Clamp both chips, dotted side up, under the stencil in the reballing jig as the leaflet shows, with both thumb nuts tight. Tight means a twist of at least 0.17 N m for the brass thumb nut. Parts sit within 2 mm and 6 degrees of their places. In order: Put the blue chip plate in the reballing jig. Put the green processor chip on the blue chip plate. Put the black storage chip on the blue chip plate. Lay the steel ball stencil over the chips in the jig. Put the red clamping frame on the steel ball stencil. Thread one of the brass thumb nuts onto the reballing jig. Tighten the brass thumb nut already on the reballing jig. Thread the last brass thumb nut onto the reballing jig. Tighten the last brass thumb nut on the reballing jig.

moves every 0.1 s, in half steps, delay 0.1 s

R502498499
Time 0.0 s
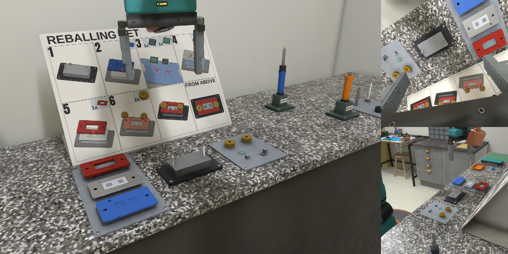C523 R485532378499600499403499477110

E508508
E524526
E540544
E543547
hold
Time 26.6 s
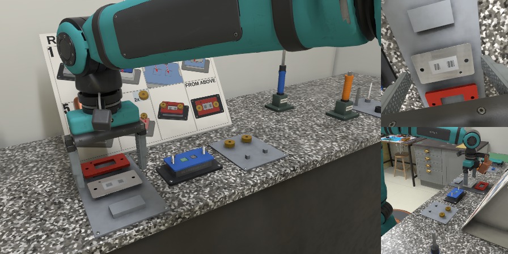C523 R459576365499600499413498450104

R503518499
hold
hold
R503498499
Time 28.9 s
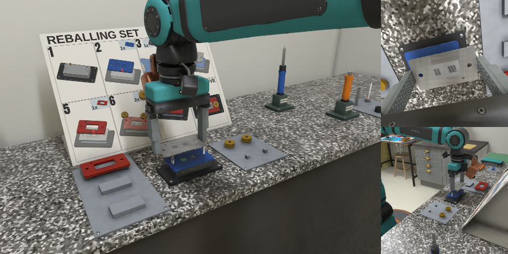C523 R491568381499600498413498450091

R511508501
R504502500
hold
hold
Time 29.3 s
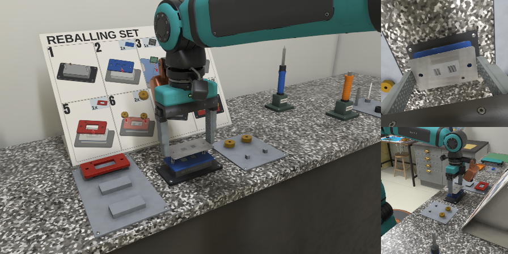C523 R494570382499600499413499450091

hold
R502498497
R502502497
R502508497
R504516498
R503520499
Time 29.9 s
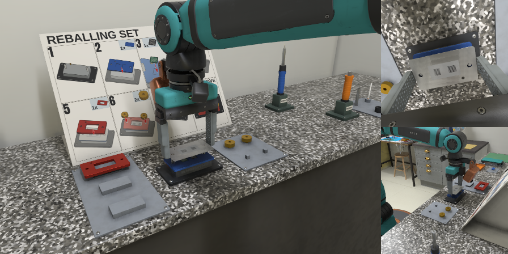C523 R494571382499600499413499450091

R501520498
R501514498
R501508498
hold
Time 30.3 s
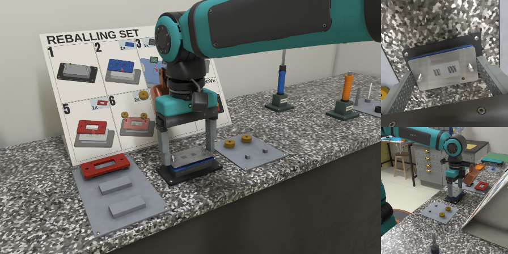C523 R494575382499600498413499450091

R503500499
hold
hold
hold
R503498499502500501514
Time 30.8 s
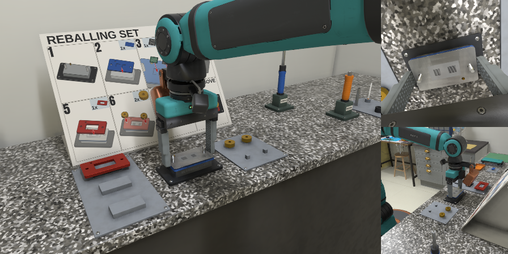C523 R494576382499600499413499450091

R503498499502500501513
hold
hold
R501488498
R501474498
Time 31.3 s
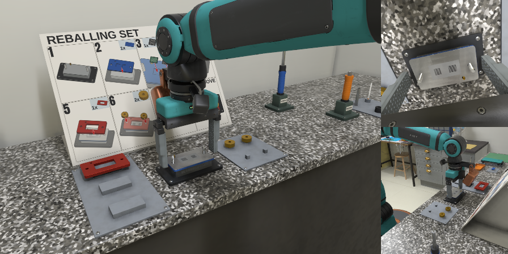C523 R494576382499600499413499450104

R493458496
R480448495
R452456496
R419476497
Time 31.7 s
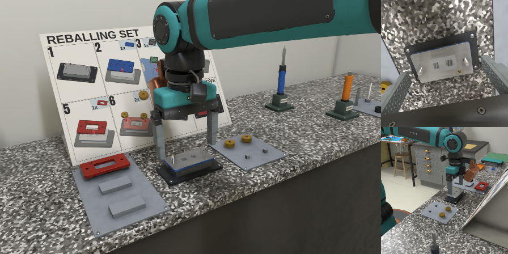C523 R493570381499600499413499450104

R393496499
R381506499
R381508499
R384510498
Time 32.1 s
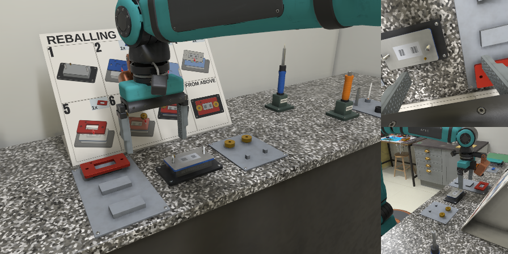C523 R475567382499600499413499450104

R395512498
R411514498
R437518497
R463522497
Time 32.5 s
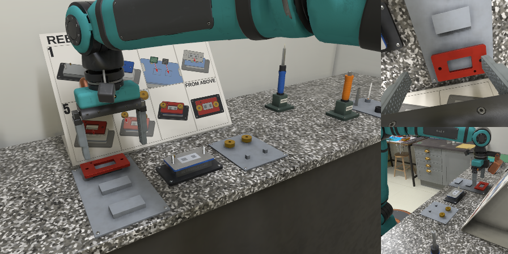C523 R456570381499600499413499450104

R486518497
R497510498
hold
hold
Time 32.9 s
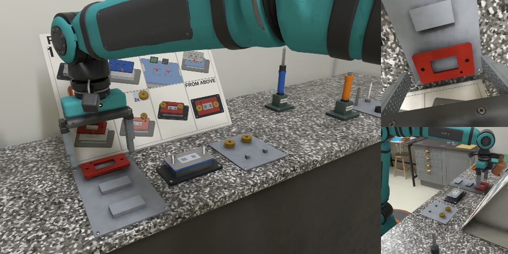C523 R450574381499600499413499450104

hold
R503510499
R504520500
R503524499
R503518499
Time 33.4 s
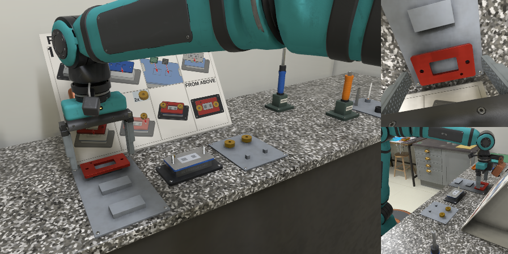C523 R450576381499600499413499450104

hold
hold
hold
R501496498500500500460
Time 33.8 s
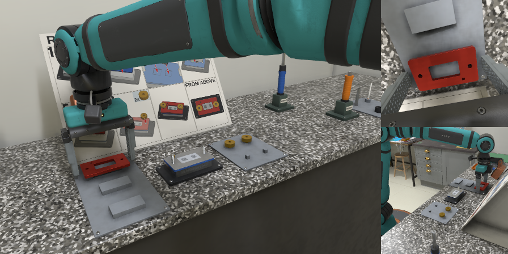C523 R451578381499600499413499450104

R501498498500500500460
R503498499500500500460
R503498499500500500490
R503496499500500500490
R503484499500500500490
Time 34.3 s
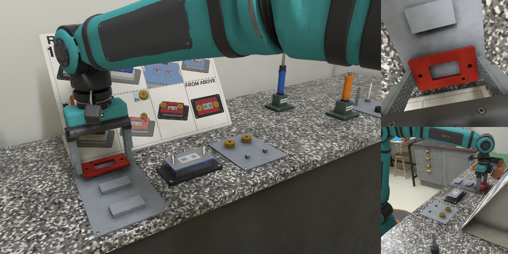C523 R450578381499600499413499450091

R508468498
R527454497
R552452497
R582458501
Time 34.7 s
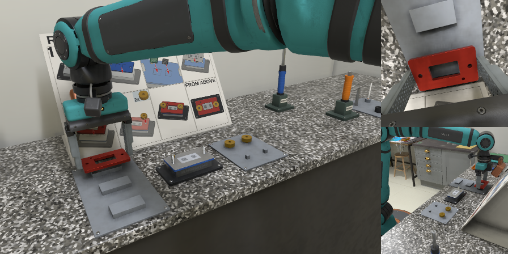C523 R452574381499600499413499450091

R605468502
R615480501
R617486500
R613488500
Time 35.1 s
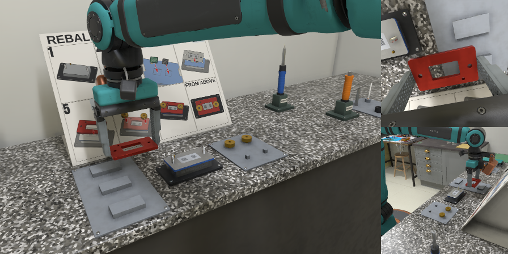C523 R468569382498600499413498450091

R606488500
R592494500
R575502497
R552512497
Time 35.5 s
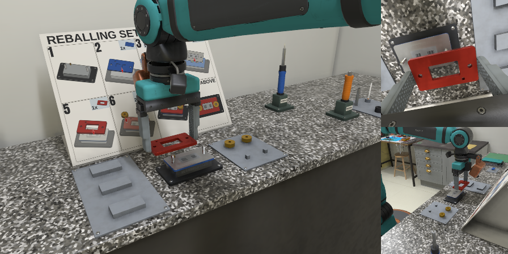C523 R487567382498600499413498450091

R530514496
R513512498
hold
hold
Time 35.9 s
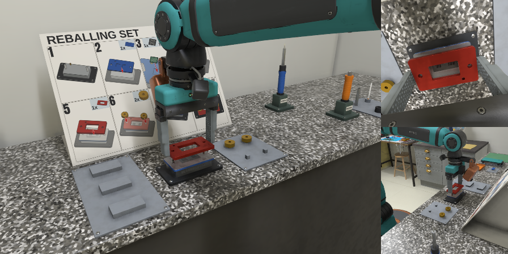C523 R494570382499600499413499450091

hold
R503498499
R502500501
R502508501
R500514500
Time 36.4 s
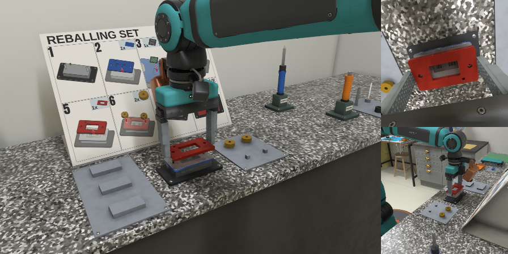C523 R494570382499600499413499450091

R503520499
R503520499
R504514498
R503508499
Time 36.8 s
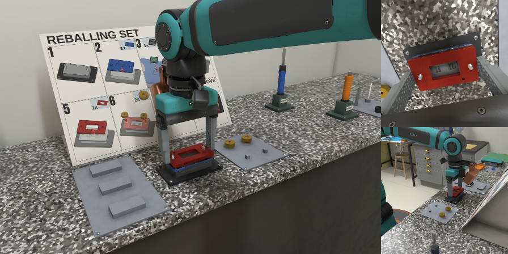C523 R494574382499600499413498450091

hold
hold
hold
R503498499500500500514
R503498499500500500512
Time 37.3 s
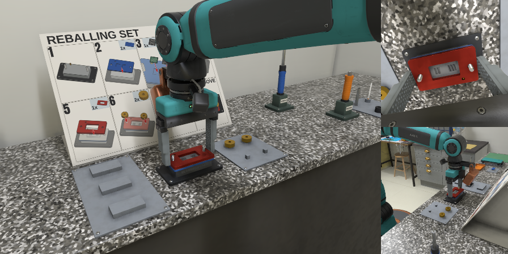C523 R494575382499600499413499450091

hold
hold
R501492498
R503480499
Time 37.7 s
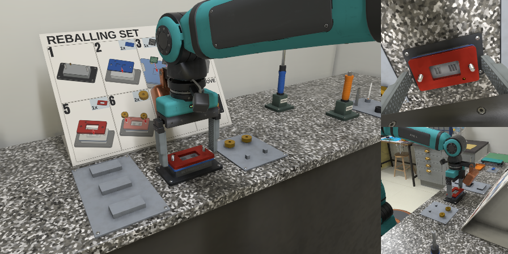C523 R494575382499600499413499450103

R503468499
R503464499
R501470498
R501482498
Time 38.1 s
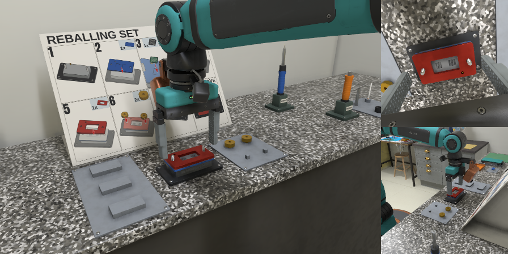C523 R494570382499600499413499450103

hold
hold
hold
R514494508500492500460
R528492520500482500460
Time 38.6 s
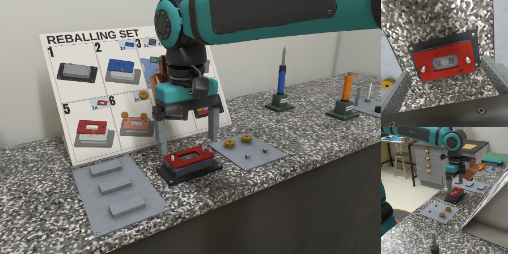C523 R494569382499600499413499450103

R551494539500474500460
R570500554500470500460
R588504569500468500469
R597508577500466500500
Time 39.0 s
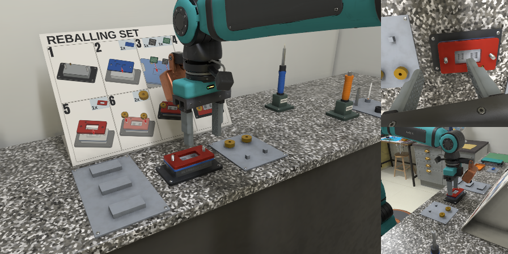C523 R503569390499600499422498437063

R600510580501464498500
R595512577501464499500
R585516565501466499500
R571524551502468499500
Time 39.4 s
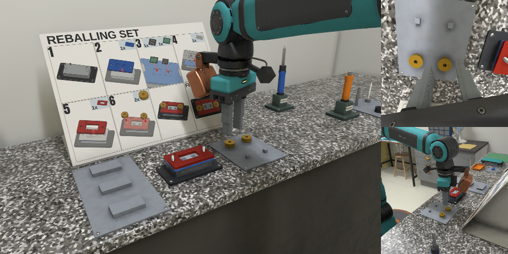C523 R521571404499600498438498421032

R547528530502470499500
R524524515502474499500
R509514504500482500500
R503506501500492500500
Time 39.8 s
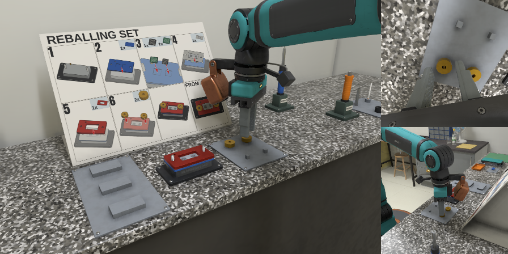C523 R529576410500600499454499411032

hold
R501498497
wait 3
R499498498
hold
R499498498
hold
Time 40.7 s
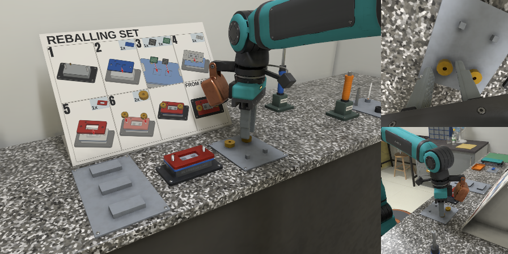C523 R529576410500600499455499411032

hold
R499506498
R499516498
R500518500
R500514500
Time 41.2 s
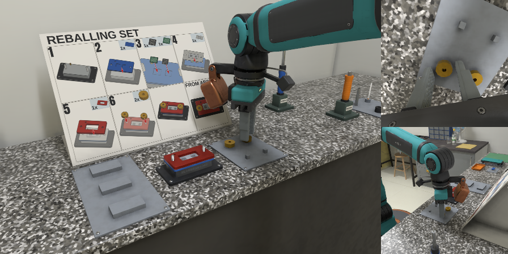C523 R528578410500600499455499411032

hold
hold
hold
R502498499500500500467
hold
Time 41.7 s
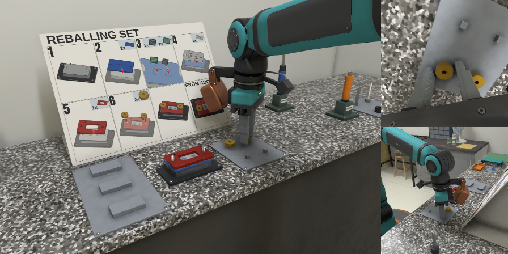C523 R528580410500600499455499411032

hold
hold
R501496497
R501484497500492500500
R496468496500482500500
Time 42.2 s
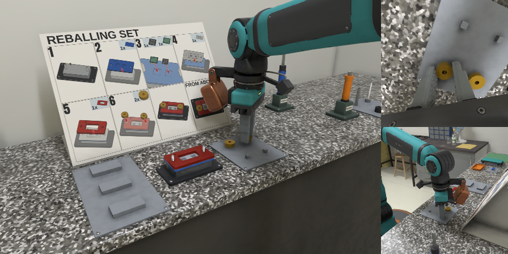C523 R528580410500600498455498411024

R480456483500460500500
R458452466500438500500
R435458447500416500500
R420466436500406500500
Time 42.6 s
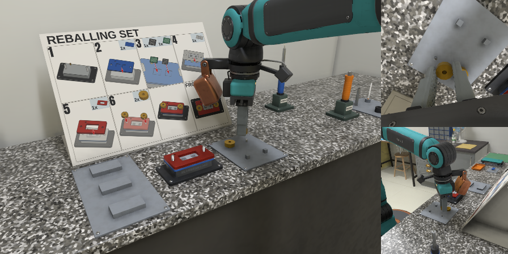C523 R524573406501600499482499402024

R412474431500400500500
R411480428500398502500
R411480427500394502500
R412482428499394502500
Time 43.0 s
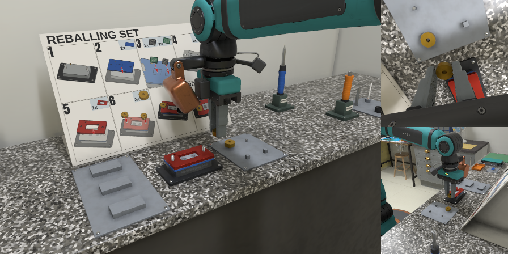C523 R508568394501600500544499410024

R416482430500394500500
R422486434497396500500
R433496442498398501500
R445508454498404501500
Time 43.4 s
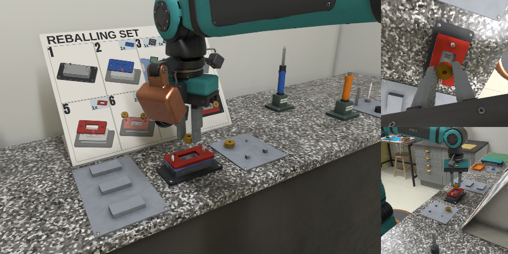C523 R493566382502600501590499456024

R465518471500412500500
R482518486500422500500
R494514495500448500500
hold
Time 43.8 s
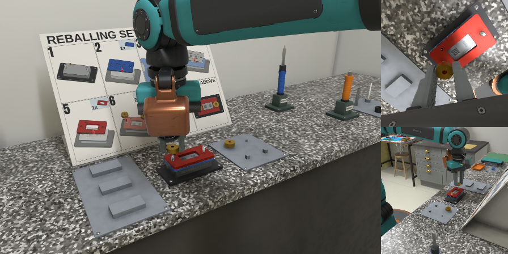C523 R486569377501600501600499509024

hold
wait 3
R504496499
hold
hold
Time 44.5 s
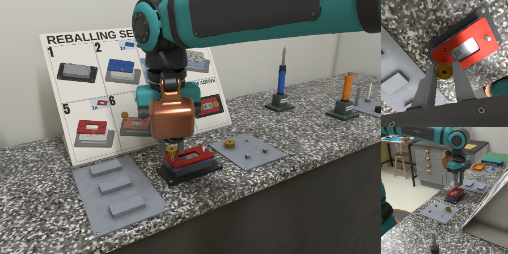C523 R486569377501600501599499514024

hold
R502498500
R502500500
R502506500
R502510500
R502510500
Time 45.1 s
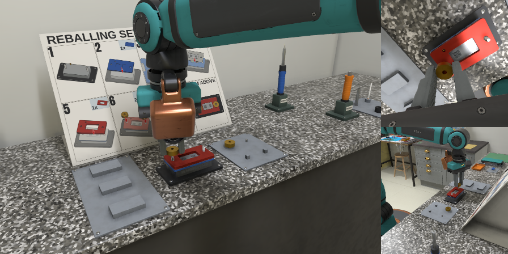C523 R486570377501600501599499514024

R502508500500508500500
R502502498500546500500
R502500498500590500500
R502498500500622502500
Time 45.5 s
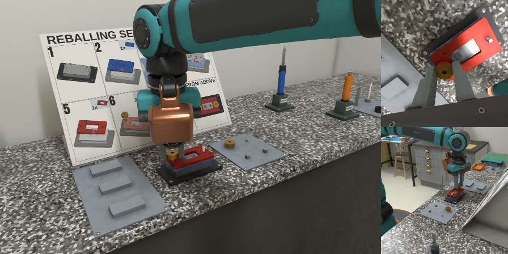C523 R486572377501600501600499506024

R502498500500630502500
R502498499500632500500
R503498501500632500500
R503498500501632501500
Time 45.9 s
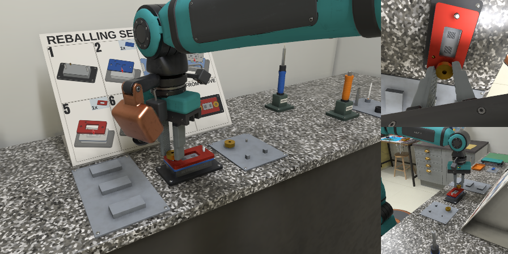C523 R486572377501600499575499434024

R503498500502632501500
R503498499502632501500
R502498500500634500500
R504498500500634500500
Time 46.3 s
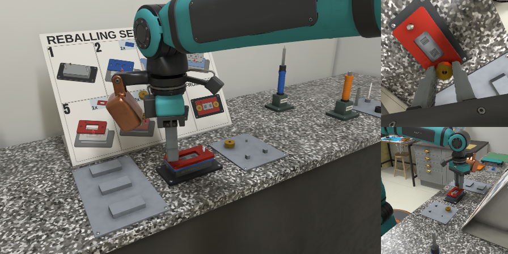C523 R486572377501600498501498400024

R504498499500632500500
R504498500502632499500
R503498500502632499500
R503498500501632499500
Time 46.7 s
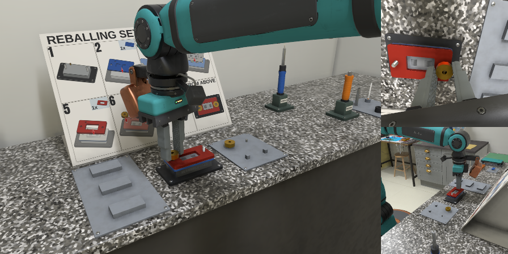C523 R486572377499600498427498432024

R503498499500632500500
R503498499500632500500
R502498500500634500500
R504496500500634498500
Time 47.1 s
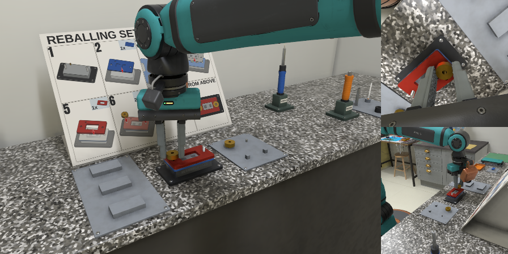C523 R486572377498600499400498509024

R504496499499632498500
R503496498500632500500
R503496500500632500500
R503496500500632500500
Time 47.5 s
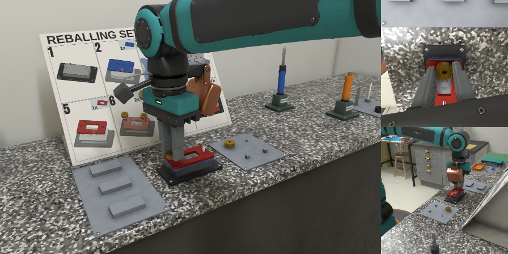C523 R486572377498600501440498580024

R503496499498632499500
R502496500500632500500
R502496500500626500500
R502496500500586500500
